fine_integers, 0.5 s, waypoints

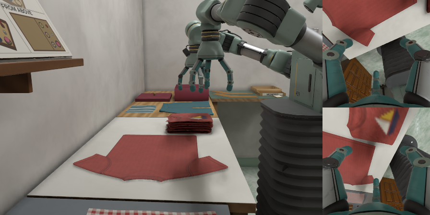R 481 -187 215, 0 0 -100, -97 26 0, 120, tips 0 -68 147, 59 34 147, -59 34 147. L 446 75 254, 0 0 -100, 4 -100 0, 119, tips 0 68 147, 58 -34 147, -58 -34 147. Base. Camera 534 1020 368, 8 -98 -20, -100 -8 -2
48148,-18747,21526,19084,-24940,-31,11978,0,-6817,14682,5875,3374,14699,-5876,3375,14699,44584,7548,25384,-31387,-603,54,11879,0,6781,14693,5821,-3357,14690,-5816,-3363,14691,0,0,0

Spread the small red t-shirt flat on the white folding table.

48930,-16801,18974,19095,-24942,-25,8497,0,-5503,14676,4034,2290,14687,-4035,2291,14687,44236,10092,22273,-31322,-2069,72,8290,0,5468,14697,3911,-2232,14687,-3902,-2227,14688,-6,0,1
